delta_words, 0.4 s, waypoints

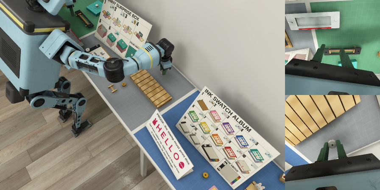R 128 1094 866, 1 100 0, -31 0 95, 24. L -482 1018 1320, 0 100 0, -36 0 93, 46. Base. Camera 1168, 0 84 54, 100 0 0

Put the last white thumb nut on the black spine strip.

R left 135 up 25 away 13 ccw 27 close 6 L right 0 tipaway 0 B500500500
